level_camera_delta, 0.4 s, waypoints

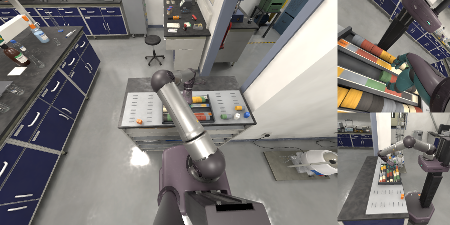R 144 715 478, 0 100 0, -8 0 -100, 49, tips 15 14 124, 24 79 125, 6 79 125, -10 41 62, -21 39 56. Base. Camera 796, 0 86 51, 100 0 0

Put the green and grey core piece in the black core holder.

R564490488500570500499t500500500i500501500m501500500r500500503l501500503
